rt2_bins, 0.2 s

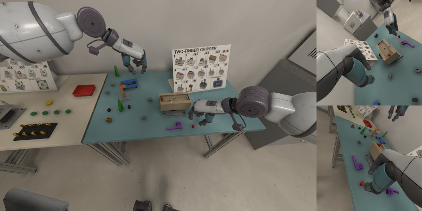R 531 -131 76, 2 5 -100, 44 90 5, 18, tips 21 31 154, 22 85 155, 9 54 93. L 666 208 246, 21 1 -98, -30 95 -6, 10, tips 21 -37 153, 23 -79 155, 9 -54 93. Base. Head 11 51. Camera 202 14 561, 62 12 -77, 18 -98 0

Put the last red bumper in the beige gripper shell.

0 128 128 128 128 128 128 216 128 128 128 128 128 128 128 128 128 129 137 135 128 134 153 233 128 128 128 128 128 128 128 128 128 128 128 128 128 128
